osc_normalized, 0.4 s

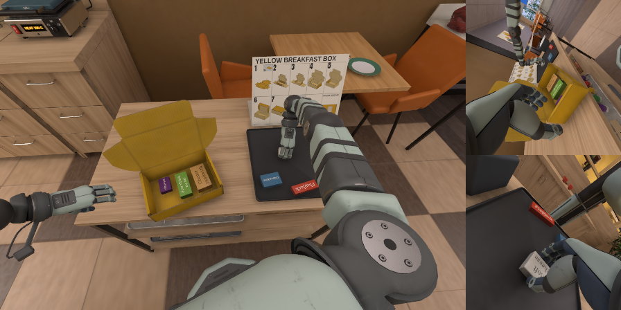R 460 -442 763, 0 0 -100, -83 56 0, 38, tips 12 14 104, 18 64 106, 4 65 106, -11 64 102. L 450 219 913, 26 -16 -95, 0 99 -17, 48, tips 13 -9 105, 18 -69 105, 3 -70 105, -10 -70 102. Base. Head -25 55. Camera 120 -31 1430, 52 -24 -82, -42 -91 0

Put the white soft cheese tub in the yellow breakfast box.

[0.000, 0.000, 0.000, 0.000, 0.000, 0.000, 0.50, 0.010, 0.131, -0.036, 0.000, -0.057, -0.012, 0.000, -0.041, -0.012, -0.001, -0.013, 0.001, 0.000, 0.000, 0.000, 0.000, 0.000, 0.000, -0.20, 0.000, 0.000, 0.000, 0.000, 0.000, 0.000, 0.000, 0.000, 0.000, 0.000, 0.000, 0.000, 0.000, 0.000, 0.000, 0.000, 0.000]
